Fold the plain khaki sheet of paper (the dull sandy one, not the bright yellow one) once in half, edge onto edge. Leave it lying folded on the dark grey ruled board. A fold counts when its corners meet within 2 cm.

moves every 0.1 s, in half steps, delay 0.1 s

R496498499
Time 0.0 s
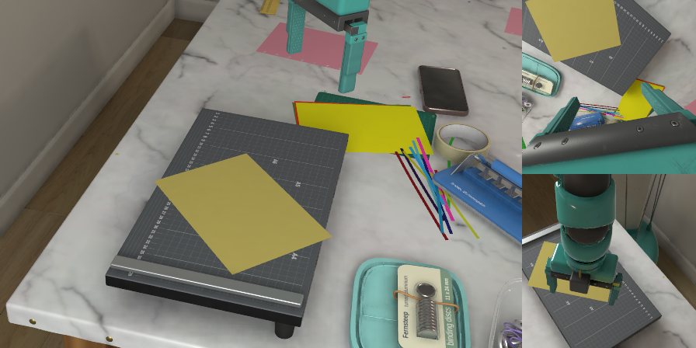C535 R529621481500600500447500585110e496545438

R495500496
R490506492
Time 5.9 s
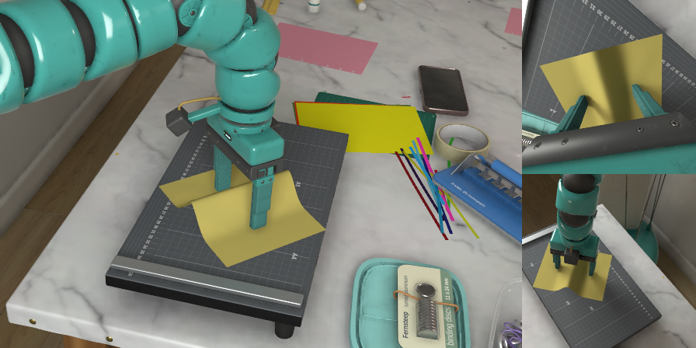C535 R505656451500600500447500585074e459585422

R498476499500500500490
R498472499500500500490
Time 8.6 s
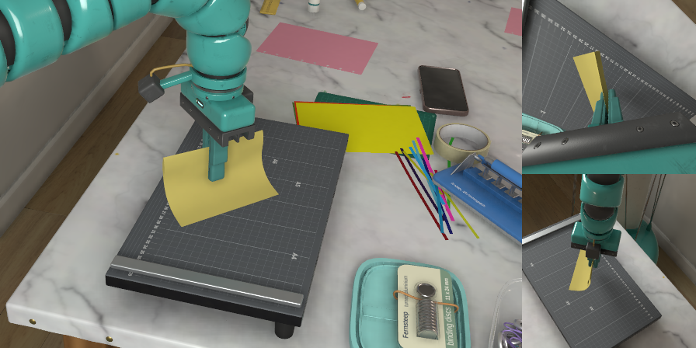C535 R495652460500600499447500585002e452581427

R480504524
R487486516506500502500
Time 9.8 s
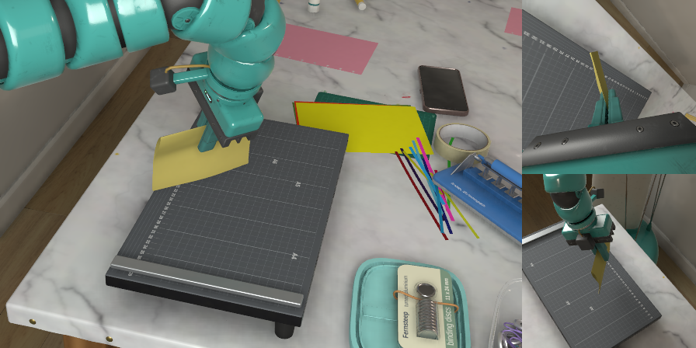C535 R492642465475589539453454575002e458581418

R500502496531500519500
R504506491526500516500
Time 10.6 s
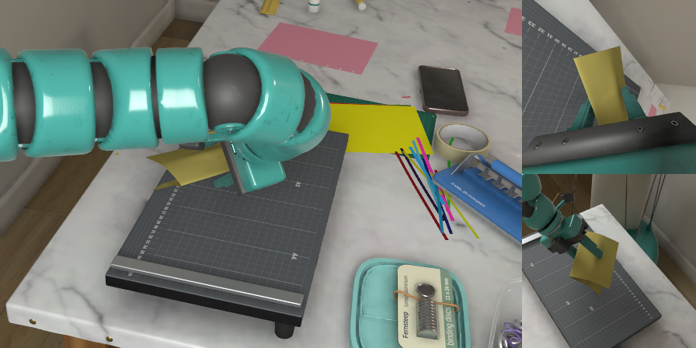C535 R496645458463571560463429560053e469590403

R504498489
R508498486498500499500
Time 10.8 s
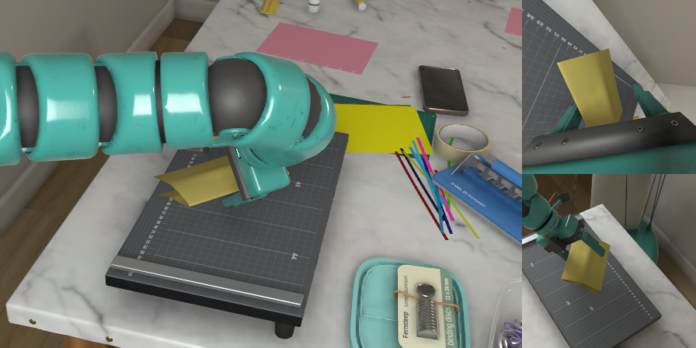C535 R497645456463571560463429560092e470591402

R512496481494500498500
R517496472491500495500
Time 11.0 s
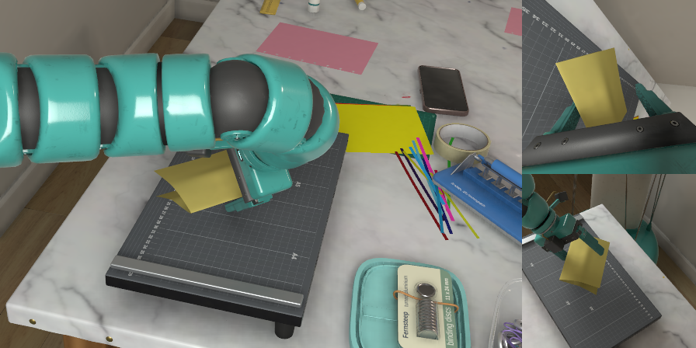C535 R498645455463571560463429560092e470591401

R517496466488500491500
R515498467481500488500
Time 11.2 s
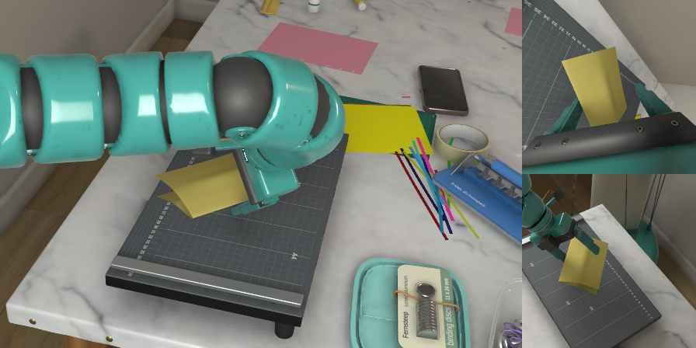C535 R501644452464573558461432562092e471590401

R513498471473498485500e489474528
R511496476469498481500e482470540
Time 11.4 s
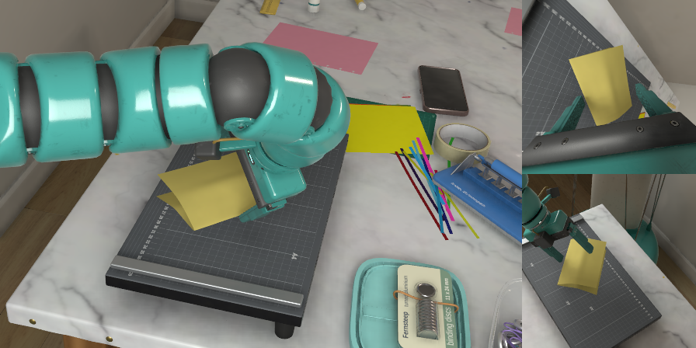C535 R503644448467578554459437566092e471589401

R511496478467500481500e478476541
R509498482467500481500e473478541
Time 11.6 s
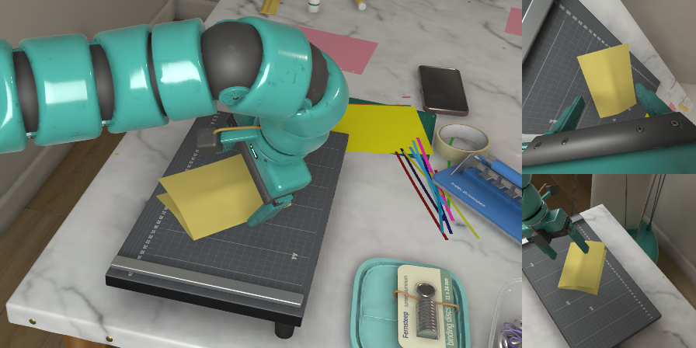C535 R504644446472585545455447572092e469586405

R508500484467500481500e473478543
R505500487467500479500e468484543
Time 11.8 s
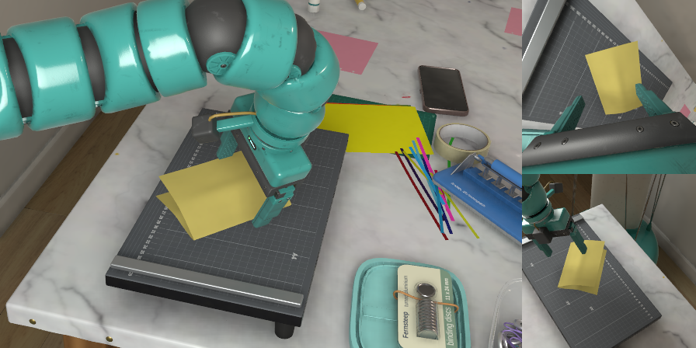C535 R506644443478591535452459578092e466584409

R504500489467500479500e467486541
R504500491467498479500e468486539
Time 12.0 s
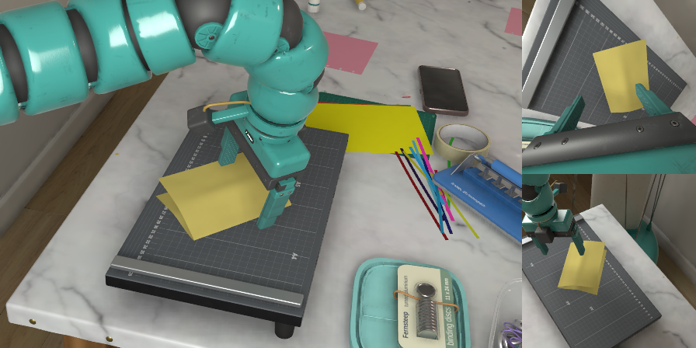C535 R507644442485596524450472582092e463582414

R504500491469500481500
R501498492476500484500
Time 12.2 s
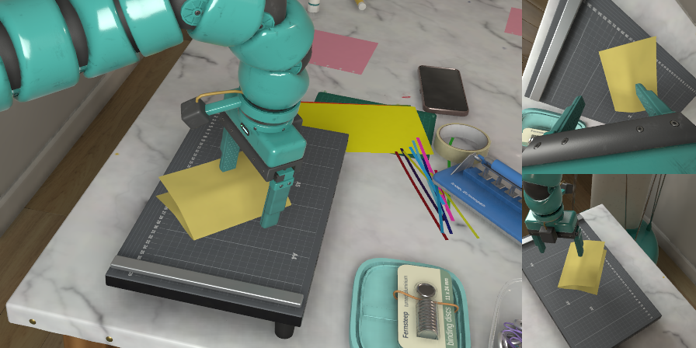C535 R507644441492599513448485584092e460580418

R500498494485500490500
R499498497491500495500
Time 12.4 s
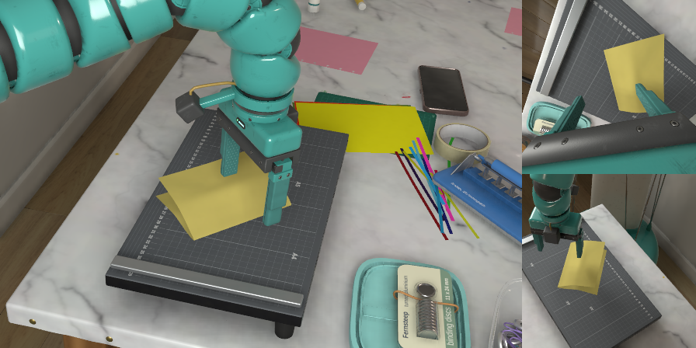C535 R508644440498600504447496585092e457580421

hold
hold
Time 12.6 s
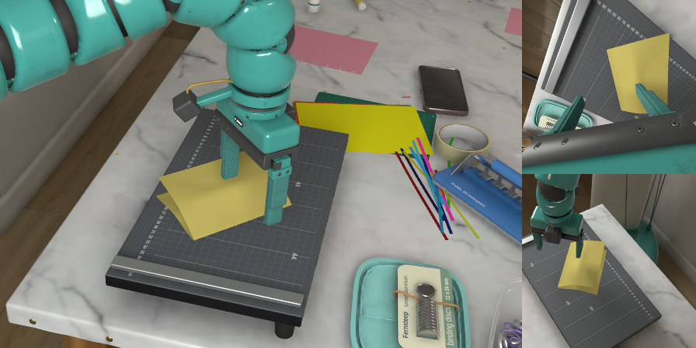C535 R508644439500600500447500585092e456581421

hold
hold
R497498501500482500478
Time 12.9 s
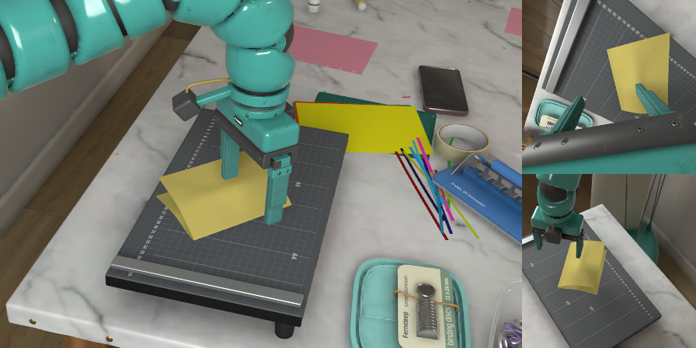C535 R508644440500600500447500585092e456581422

R497500501500460500460
R497500501500434500460
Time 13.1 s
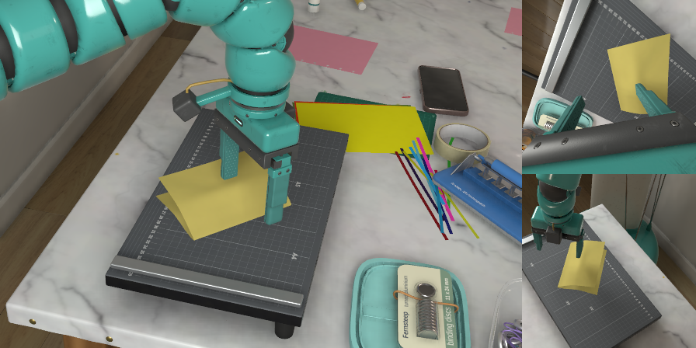C535 R508644440500600500443500582092e456581422

R498498499500412500460
R498498499500400500460e497492501
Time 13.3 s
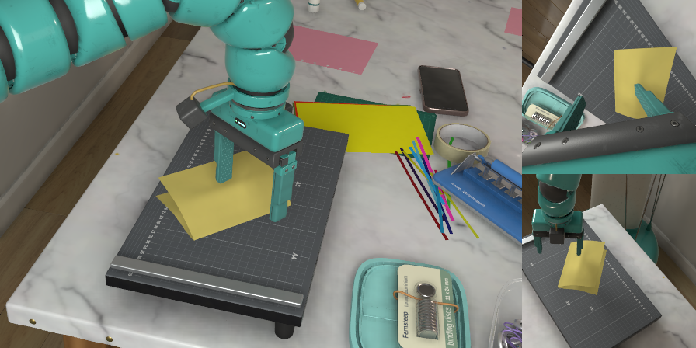C535 R508644440500600500426500568077e456581421

R498498499500396500460e499484502
R497498501500396500500
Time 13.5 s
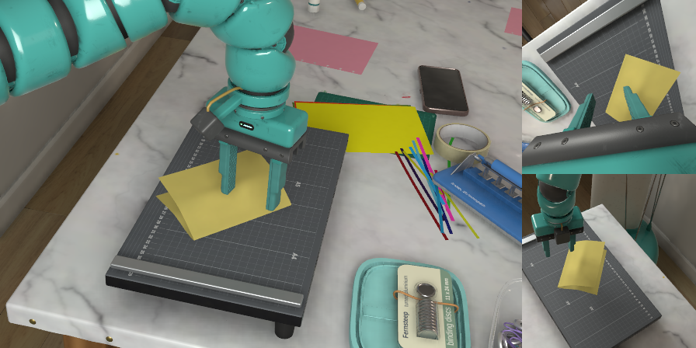C535 R508644439500600500407500538052e456581421

R497498503500402500500
R493500508500432500500
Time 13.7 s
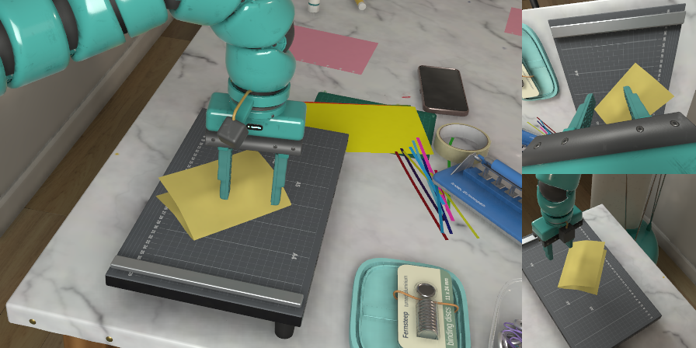C535 R508644440500600500400500501043e456580422

R487502516501462498500
R478504530501474498500
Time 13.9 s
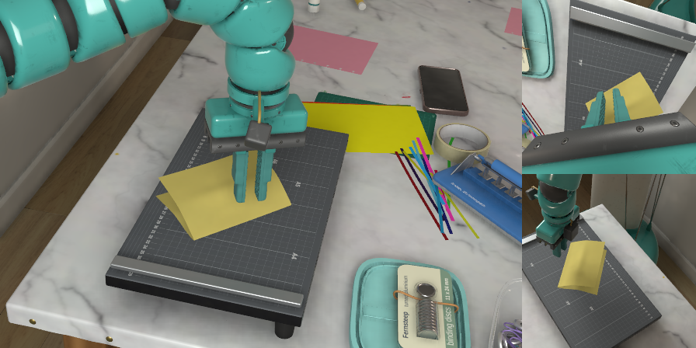C535 R508644440500600500404499473015e456580422

R471506540500470500500
R472510545500470500500
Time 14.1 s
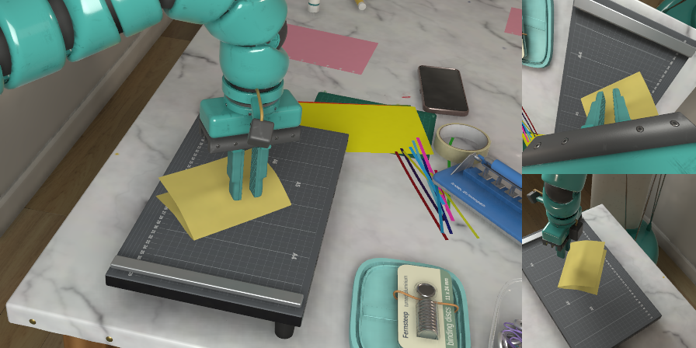C535 R506645443500600500407500464015e454580423

R476516540500472500500
R482528525500482500500
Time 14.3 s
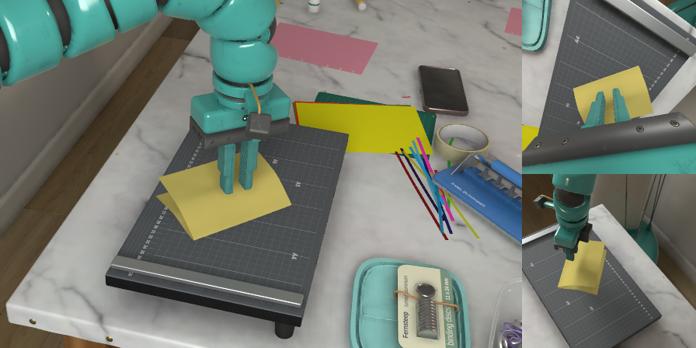C535 R503646448500600500411500454015e453580424

R489540511500490500500
R494542504
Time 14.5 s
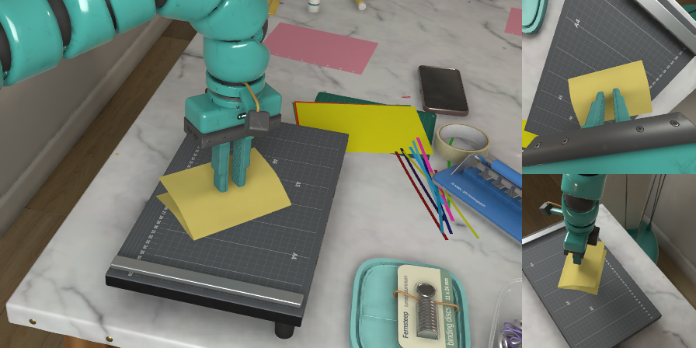C535 R501649451500600499415499447015e453581425

R499536502
R497524501
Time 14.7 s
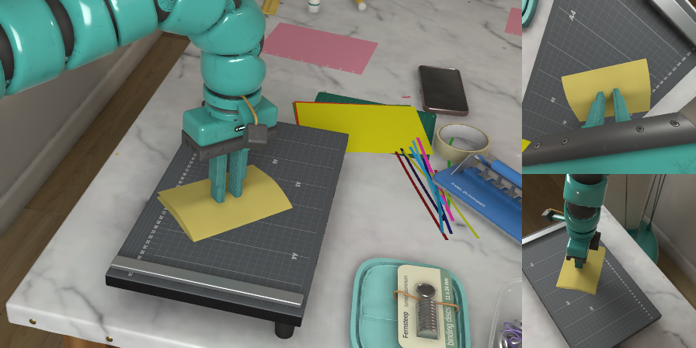C535 R501654451500600499416499445015e454584424

R496514499
R496508499
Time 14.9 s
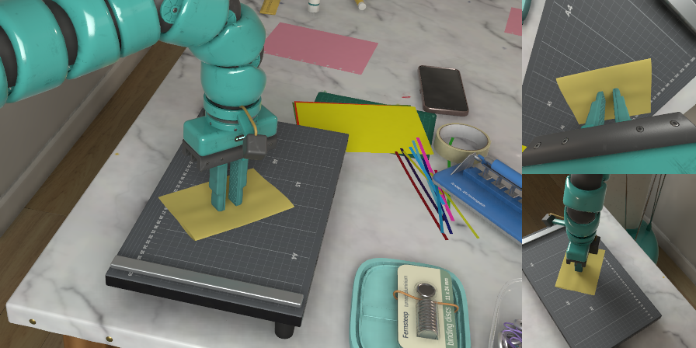C535 R501657451500600499416499445015e454585423

R496506499
R496488499
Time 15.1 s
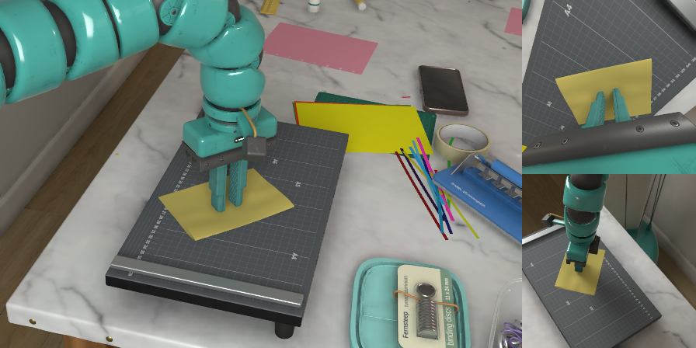C535 R501657451500600500416500446015e454586423

R497470497500500500500
R501456492
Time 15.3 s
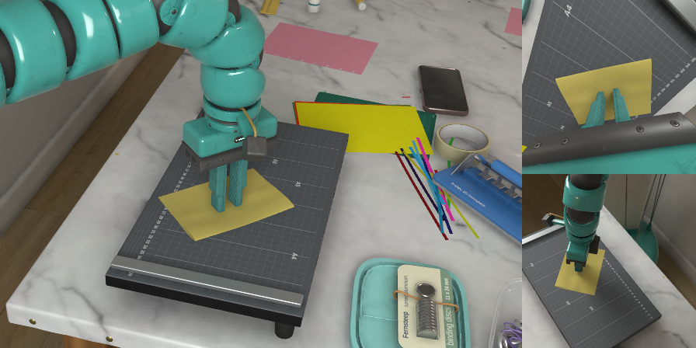C535 R501656451500600500416500446015e454585423

R506458485500500500540
R517474472500500500540
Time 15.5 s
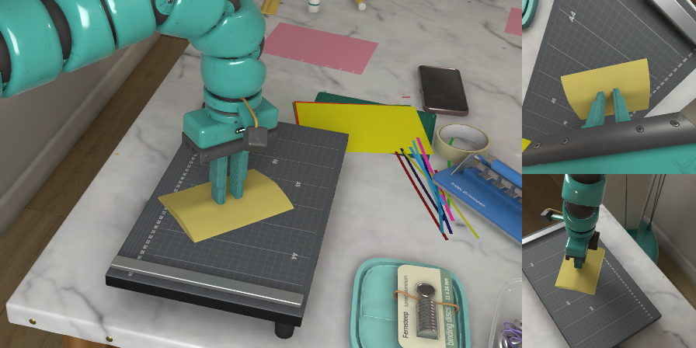C535 R501652450500600500416500445015e453583424

R523492462498500499540
R523506464498500499540
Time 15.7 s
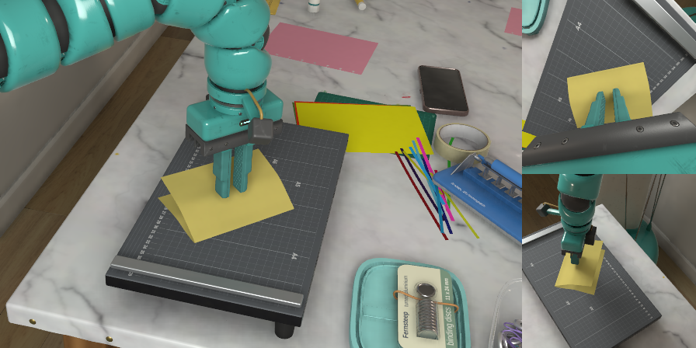C535 R503649448500600500416500445015e453582423

R515516472500500500540
R507524483500500500540
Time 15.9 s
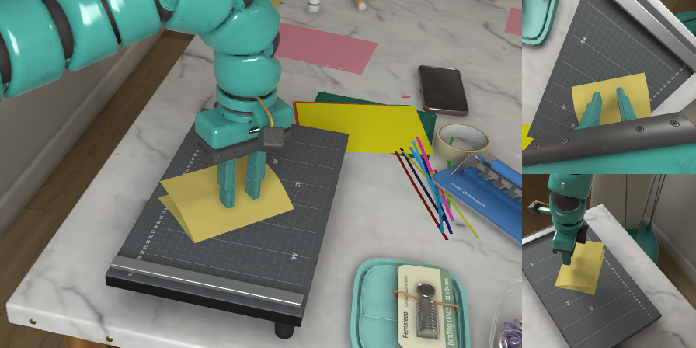C535 R505649444500600500416500445039e455583422

R500530494500500500528
R498530499
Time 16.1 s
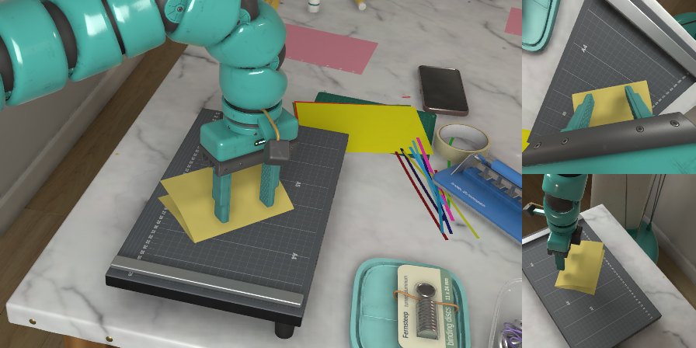C535 R507652442500600500416500445066e456585420

R498526499
R497516501
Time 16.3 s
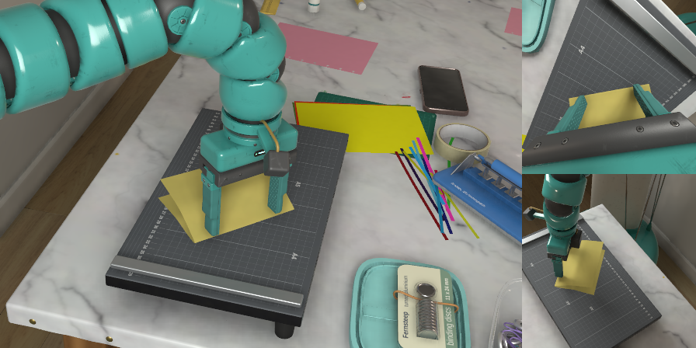C535 R507655442500600500416500445084e457587419

R497508501
hold
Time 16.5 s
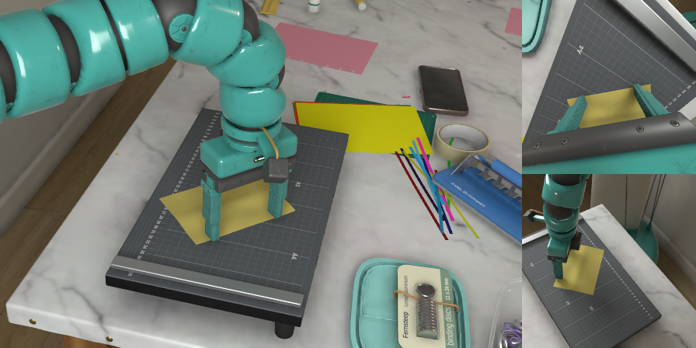C535 R507657442500600500416500445084e457587419

hold
R498500499
R499490497
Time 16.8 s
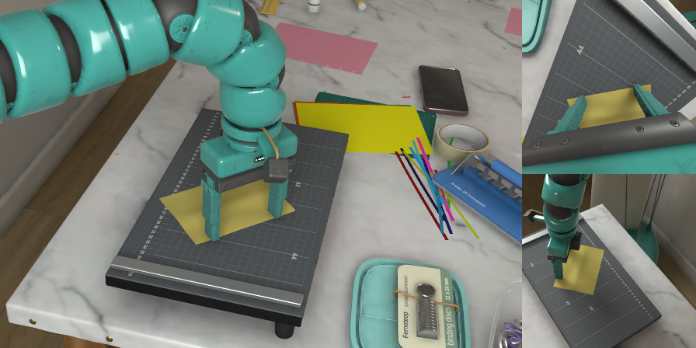C535 R507657442500600500416500445084e457587419

R501468496
R502444494500500500512
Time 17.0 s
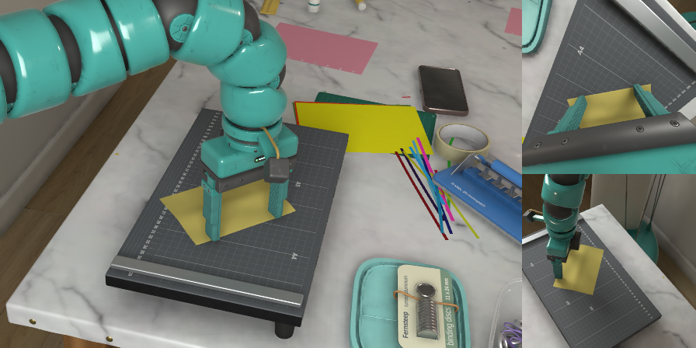C535 R507656441500600500416500445084e457587419

R500426496
R499418497498500499526e494454521
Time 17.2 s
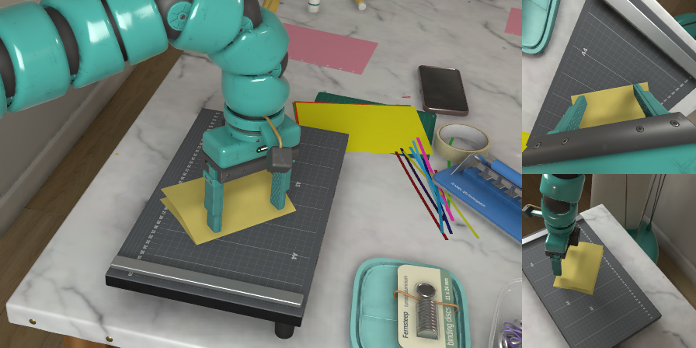C535 R508651441500600500416500445084e456585420

R498416499498500499500e500450522
R498420499
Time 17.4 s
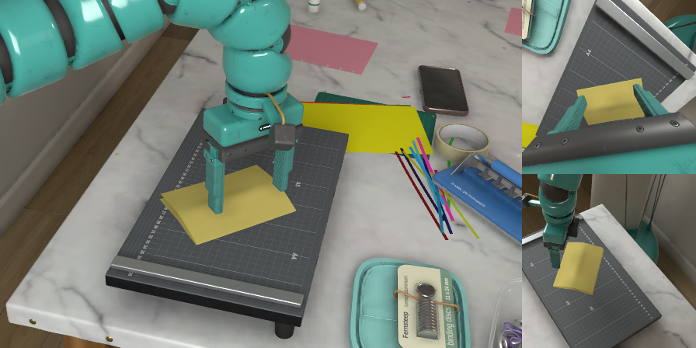C535 R507642440500600501416501445084e455581422

R499438502
R499460502
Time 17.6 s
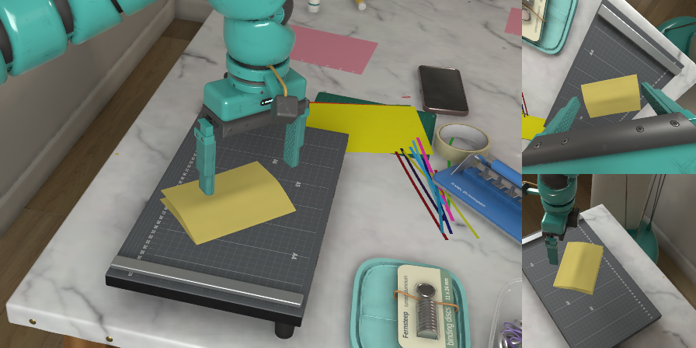C535 R507634440500600500416501446110e455576424

R498480499
hold
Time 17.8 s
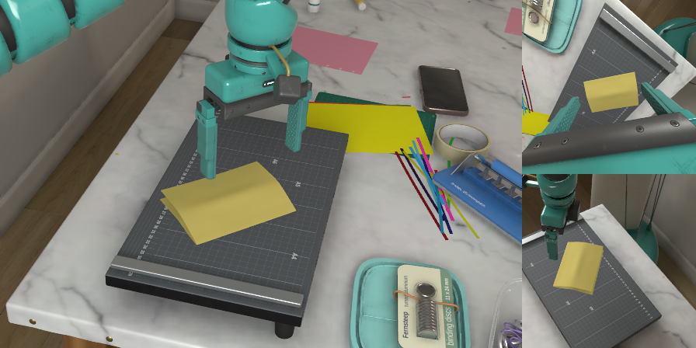C535 R508630440500600500416500445110e456573425

hold
hold
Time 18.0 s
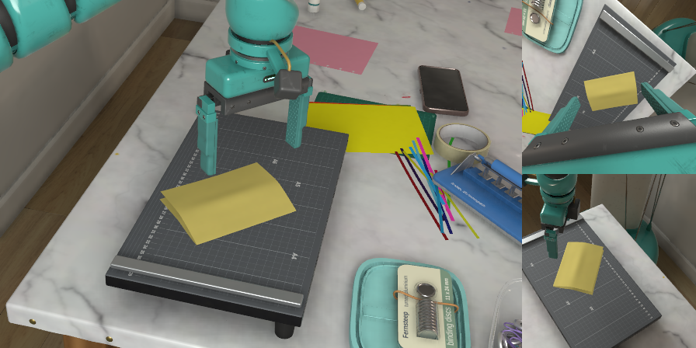C535 R508629440500600500416500445110e456572425

hold
hold
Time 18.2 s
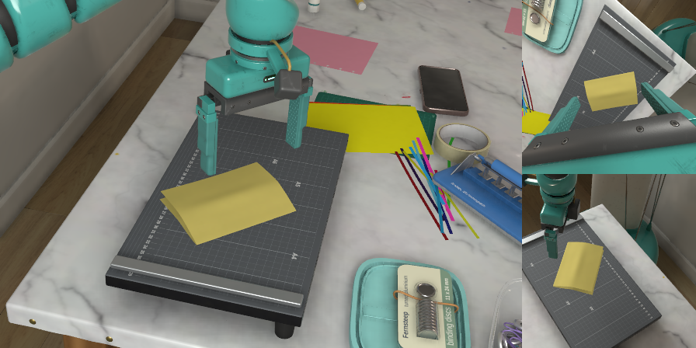C535 R508629440500600500416500445110e456572425

R497498501
hold
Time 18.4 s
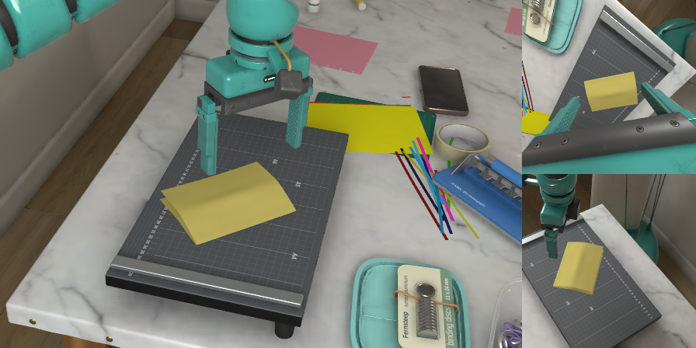C535 R508629440500600500416500445110e456572425

hold
hold
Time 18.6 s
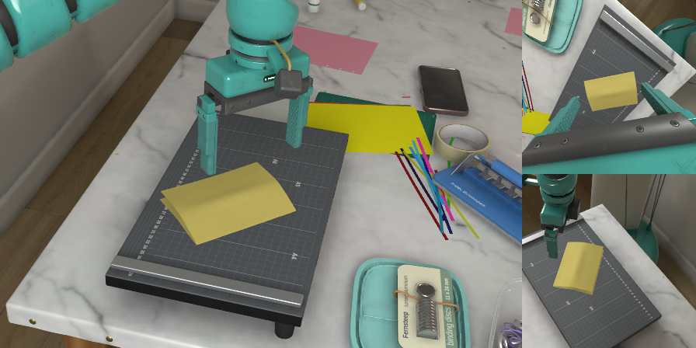C535 R508629440500600500416500445110e456572425

done
